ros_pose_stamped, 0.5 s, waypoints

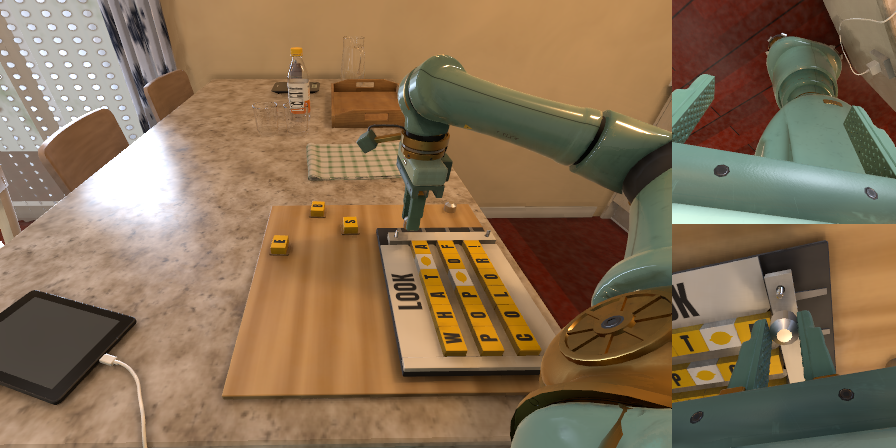R 391 -482 80, 0 1 -100, 74 -67 0, 23. L 320 189 315, 0 0 -100, 0 -100 0, 110. Base. Head -45 36. Camera 154 -62 405, 57 -57 -59, -71 -71 0
right_pose: {position: {x: 0.3914, y: -0.4823, z: 0.0799}, orientation: {x: -0.914, y: -0.406, z: -0.003, w: 0.002}}
right_gripper: {position: 0.0232}
left_pose: {position: {x: 0.3201, y: 0.1887, z: 0.3149}, orientation: {x: -1.000, y: 0.000, z: 0.001, w: 0.001}}
left_gripper: {position: 0.1100}
base: {forward: 0.0000, left: 0.0000, turn_left: 0.000}
head: {pan: -0.785, tilt: 0.628}

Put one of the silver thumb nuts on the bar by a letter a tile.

right_pose: {position: {x: 0.4002, y: -0.4730, z: 0.0798}, orientation: {x: -0.914, y: -0.406, z: -0.002, w: 0.002}}
right_gripper: {position: 0.0000}
left_pose: {position: {x: 0.3202, y: 0.1888, z: 0.3148}, orientation: {x: -1.000, y: 0.000, z: 0.001, w: 0.001}}
base: {forward: 0.0000, left: -0.0001, turn_left: 0.000}
